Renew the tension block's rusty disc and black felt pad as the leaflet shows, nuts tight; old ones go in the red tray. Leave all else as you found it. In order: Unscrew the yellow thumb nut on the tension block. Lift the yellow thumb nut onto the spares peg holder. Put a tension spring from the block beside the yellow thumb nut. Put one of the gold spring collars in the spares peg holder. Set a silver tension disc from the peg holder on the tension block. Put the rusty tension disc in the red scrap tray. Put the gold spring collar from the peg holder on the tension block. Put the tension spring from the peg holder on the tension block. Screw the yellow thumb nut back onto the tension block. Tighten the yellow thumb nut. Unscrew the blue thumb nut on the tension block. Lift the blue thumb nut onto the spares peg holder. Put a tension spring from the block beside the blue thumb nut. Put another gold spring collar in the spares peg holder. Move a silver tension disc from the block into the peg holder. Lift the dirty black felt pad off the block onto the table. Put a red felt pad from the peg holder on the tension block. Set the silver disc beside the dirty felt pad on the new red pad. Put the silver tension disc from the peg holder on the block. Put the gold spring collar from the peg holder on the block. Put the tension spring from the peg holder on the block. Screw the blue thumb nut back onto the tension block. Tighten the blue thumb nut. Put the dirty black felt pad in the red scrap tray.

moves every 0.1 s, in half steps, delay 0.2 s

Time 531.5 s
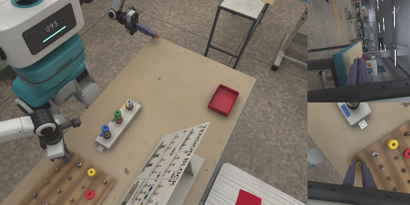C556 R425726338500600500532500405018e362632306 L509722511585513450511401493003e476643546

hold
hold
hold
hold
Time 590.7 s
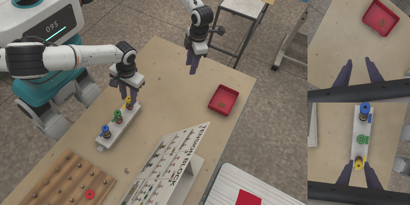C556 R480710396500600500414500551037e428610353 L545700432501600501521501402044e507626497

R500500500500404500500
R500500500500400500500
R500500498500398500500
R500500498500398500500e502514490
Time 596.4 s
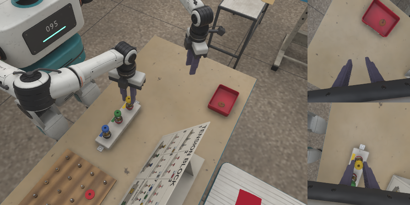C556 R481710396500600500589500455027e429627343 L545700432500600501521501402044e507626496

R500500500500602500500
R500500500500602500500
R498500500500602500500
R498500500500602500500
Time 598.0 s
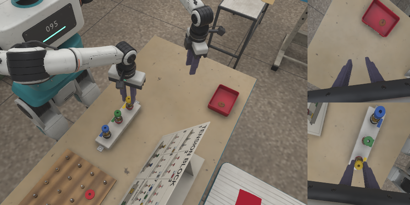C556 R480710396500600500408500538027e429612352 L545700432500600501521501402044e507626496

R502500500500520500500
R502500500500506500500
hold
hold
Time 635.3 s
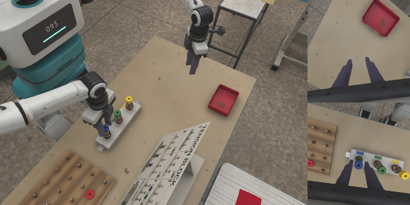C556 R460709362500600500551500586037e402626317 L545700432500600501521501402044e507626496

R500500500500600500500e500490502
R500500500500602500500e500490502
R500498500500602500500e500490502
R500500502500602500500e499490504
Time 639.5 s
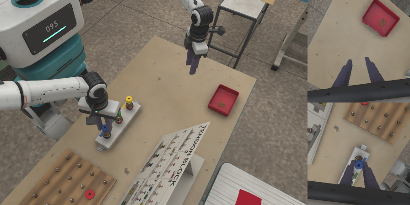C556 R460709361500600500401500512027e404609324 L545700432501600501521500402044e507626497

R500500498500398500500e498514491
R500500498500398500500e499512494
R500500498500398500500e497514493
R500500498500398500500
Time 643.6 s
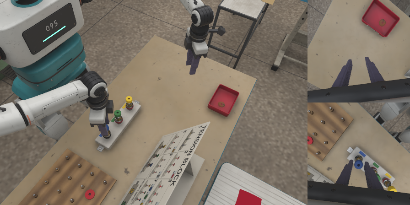C556 R460709362500600500506500600038e402627316 L545700432501600501521500402044e507626496

R502500498500602500500e502492502
R500502498500602500500e500492502
R500500500500602500500e500490502
R500498502500600500500e500490502
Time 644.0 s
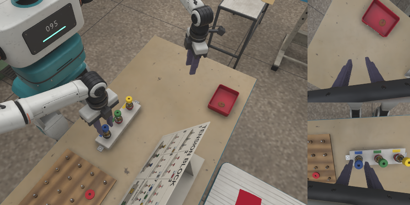C556 R461709362500600500573500568038e402625317 L545700432501600501521501402044e507626496

R500500500500600500500e500490502
R500502500500602500500e500490502
R500500500500602500500e500490502
R500498500500602500500e499488504
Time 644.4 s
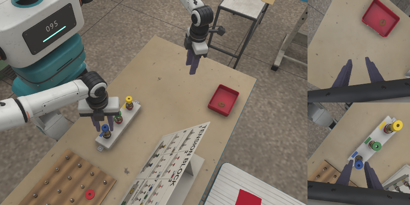C556 R461709361500600500600500497038e402623318 L545700432501600501521501402044e507626496

R500500500500602498500e499488504
R500500500500600498500e499488504
R500500500500600500500
R500500500500602500500
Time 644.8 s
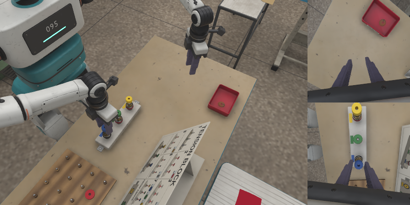C556 R461709361500600500569500428038e402621318 L545700432500600501521501402044e507626497

R500500500500602500500
R500500500500602500500
R500500500500602500500e502482509
R500500500500600500500e502478509
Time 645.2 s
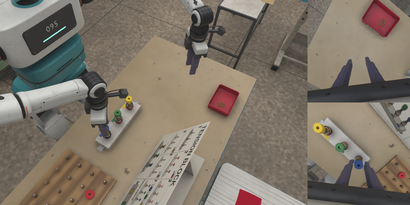C556 R460709361500600500499500400038e402618319 L545700432501600501521501402044e507626497

R500498500500600500500e502480509
R500500500500602500500
R500500500500602500500
R500500500500600500500
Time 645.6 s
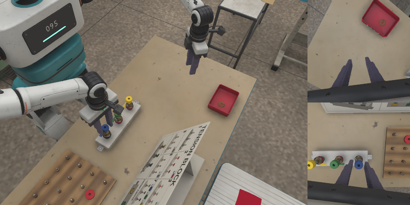C556 R460709361500600500429500429038e403614321 L545700432501600501521500402044e507626496

R500500500500600500500
R500500502500602500500e505478515
R500500500500600502500e506476518
R502500500500590500500
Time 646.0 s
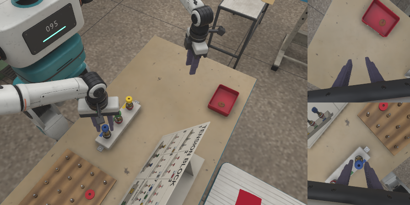C556 R460709361500600500400500499038e403611323 L545700432501600501521501402044e507626496

R500500500500578500500
R498500502500560500500
R500500500500540500500
R500500500500520500500
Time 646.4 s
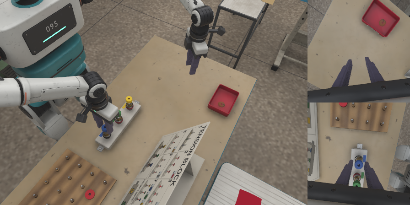C556 R460709361500600500420500560038e404607326 L545700432501600501521501402044e507626496

hold
hold
R500500500500500500478
hold
hold
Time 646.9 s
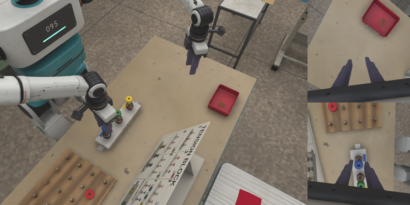C556 R460709361500600500428500570038e404605327 L545700432501600501521501402044e507626496

hold
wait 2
R500500500500498500500
R500498500500486500500
R500498500500470500500
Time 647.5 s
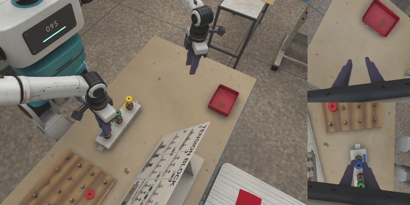C556 R460709361500600500428500570026e404605327 L545700432500600501521501402044e507626497

R500498500500452500500
R500496500500436500500
R500496500500422500500
R500496500500412500500
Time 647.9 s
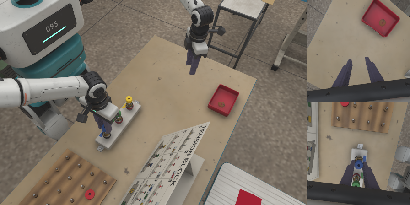C556 R460709361500600500412500547026e404607325 L545700432500600501521501402044e507626497

R500496500500406500500
R500496500500406500500
R500496500500406500500e497510493
R500494500500406500500
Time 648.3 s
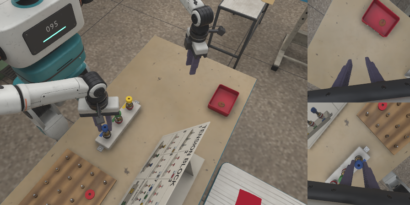C556 R460709361500600500402500481026e403611323 L545700432500600501521501402044e507626497

R500494500500406500500
R500494500500406500500
R502494500500406500500
R500500500500406500500
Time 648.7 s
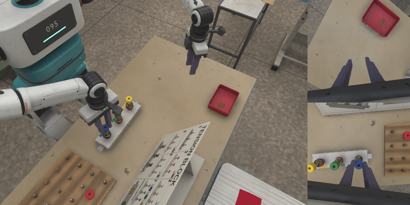C556 R460709361500600500438500421026e403615321 L545700432500600501521501402044e507626497

R498502498500406500500e499510496
R498500500500408500500e499508496
R498500500500416500500e499510496
R500502500500428500500e498510498
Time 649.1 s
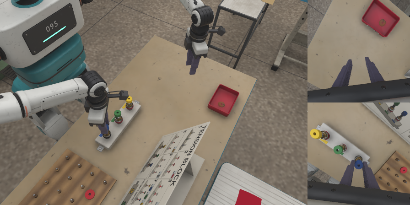C556 R461708360500600500505500400026e402617319 L545700432500600501521501402044e507626496

R500500500500446500500e500508498
R500498500500462500500e500504498
R500500500500480500500
hold
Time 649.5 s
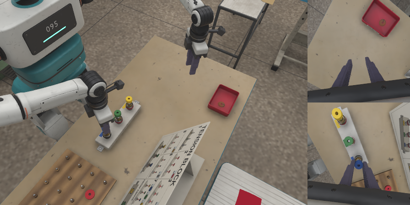C556 R461708361500600500552499415026e402619319 L545700432500600501521501402044e507626497

hold
hold
R500494500
R500488500
R499482496500504500500
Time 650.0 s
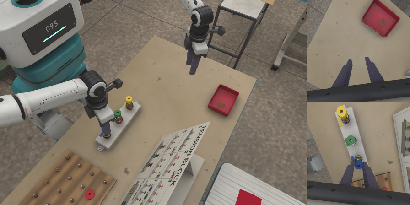C556 R461708361500600500557499418026e402620318 L545700432500600501521501402044e507626496

R495478487500508500500
R490486471502516500500
R487496456502524500500
R485502446500528502500
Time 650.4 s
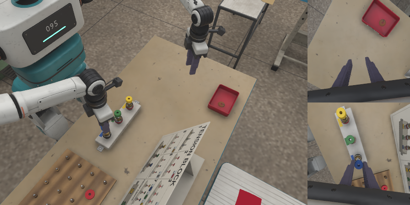C556 R460704359500600500554499416026e400618318 L545700432500600501521501402044e507626496

R485504439498530502500
R482510435498528500500
R480516434500522500500
R483522437500516500500
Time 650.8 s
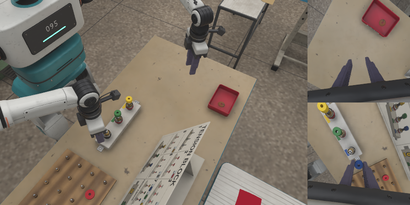C556 R457704348500600500536500407026e392619314 L545700432500600501521500402044e507626496

R487528440e474512488
R487532446498502500500e477512491
R488532452e481516492
R490530461
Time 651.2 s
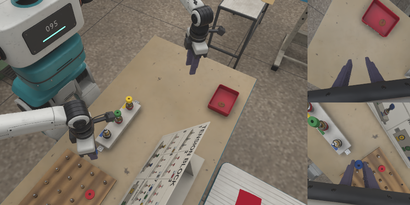C556 R453709334500600500524500403026e384622310 L545700432500600501521500402044e507626497

R492530470
R494532480
R497530487
R499526494
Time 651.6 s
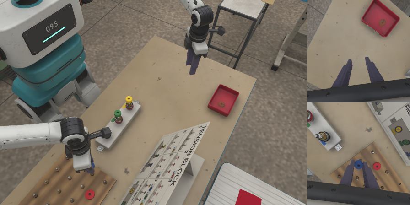C556 R451716325500600500524500403026e381626308 L545700432500600501521501402044e507626497

R500520498
R500514500
R500510500
hold
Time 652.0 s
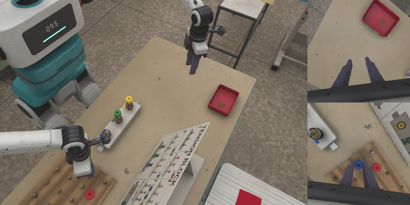C556 R450722323500600500524500403026e381628308 L545700432501600501521501402044e507626497

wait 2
R502500500
R502502500
R502504500
R500506500
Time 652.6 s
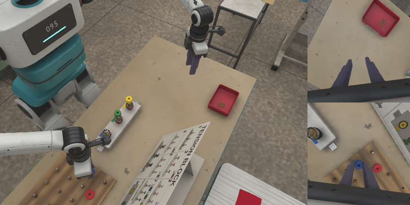C556 R450723323500600499524499403026e381629308 L545700432501600501521501402044e507626496

R500508500
R500510502
R500512502
R500514502502500500500
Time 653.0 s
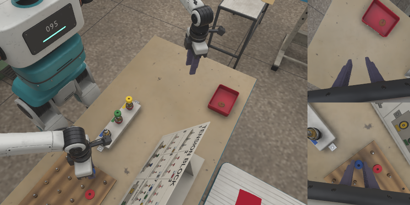C556 R450724323500600499524499403026e382630308 L545700432501600501521500402044e507626496

R500516502
hold
R500512500
hold
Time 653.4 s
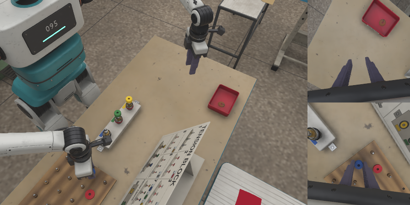C556 R450724323500600500524500403026e382630308 L545700432501600501521500402044e507626496

R500502500500500500515
R500502500500500500512
hold
hold
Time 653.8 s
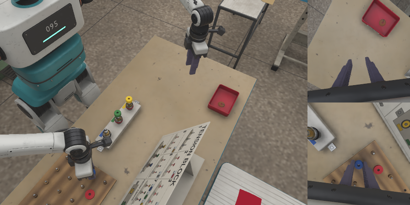C556 R450726323500600500524500403026e382630308 L545700432501600501521501402044e507626497

R500500500
hold
hold
R500492500
R500484502
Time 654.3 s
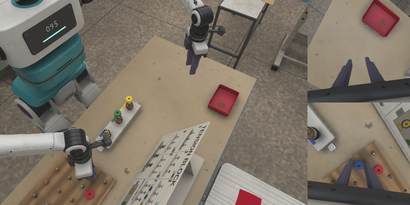C556 R450726323500600500524500403038e382631308 L545700432501600501521501402044e507626497

R500474500
R498462498500500500503
R501450504
R504444519500500500495e501468506
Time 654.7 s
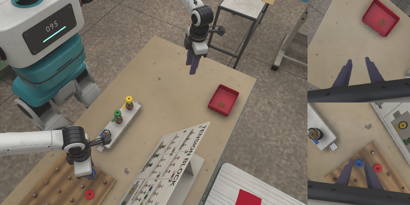C556 R450722323500600500524500403038e381629308 L545700432500600501521501402044e507626497

R511448541
R519460562500500502488
R521470570
R521476572500500500487
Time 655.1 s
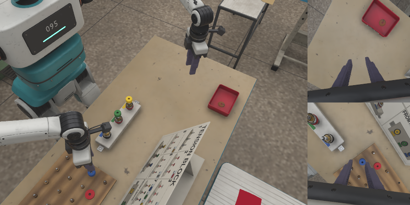C556 R452710330501600500524500403041e381623309 L545700432501600501521501402044e507626496

R521482574
R519488574502500500500
R517494569
R515500561e540488523
